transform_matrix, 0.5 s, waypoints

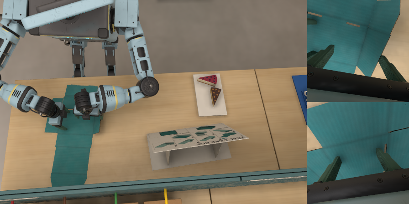R 488 -67 756, 0 21 -98, -100 1 0, 85. L 480 67 806, 0 -3 -100, 0 100 -3, 110. Base. Camera 904 338 2090, -37 4 -93, -2 100 5
right matrix: -0.012 -1.000 0.004 0.488 -0.978 0.012 0.208 -0.067 -0.208 -0.002 -0.978 0.756; gripper: 0.085
left matrix: -1.000 0.001 0.002 0.480 0.001 1.000 -0.026 0.067 -0.002 -0.026 -1.000 0.806; gripper: 0.110
base: 0.000 0.000 0.000

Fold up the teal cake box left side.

right matrix: -0.013 -1.000 0.011 0.488 -0.978 0.015 0.209 -0.067 -0.209 -0.008 -0.978 0.747
left matrix: -1.000 0.003 0.008 0.480 0.002 0.998 -0.055 0.061 -0.008 -0.055 -0.998 0.808
